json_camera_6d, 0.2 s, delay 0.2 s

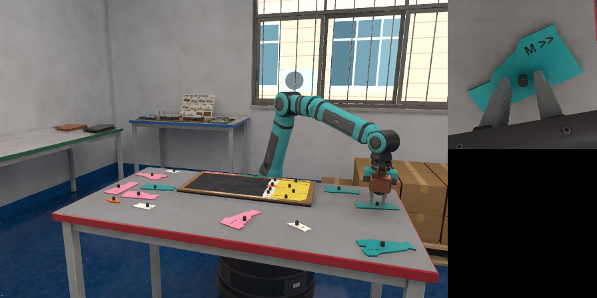R 574 192 1242, 0 98 21, 92 8 -39, 28. Base. Camera 477, 0 -98 -21
{"arm": {"position": [0.574, 0.192, 1.242], "rotation": [0.401, -0.197, 0.895, 0.916, 0.084, -0.392], "gripper": 0.028}, "base": [0.000, 0.000, 0.000]}

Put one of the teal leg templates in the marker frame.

{"arm": {"position": [0.574, 0.197, 1.243], "rotation": [0.401, -0.196, 0.895, 0.916, 0.083, -0.392], "gripper": 0.028}, "base": [0.000, 0.000, 0.000]}
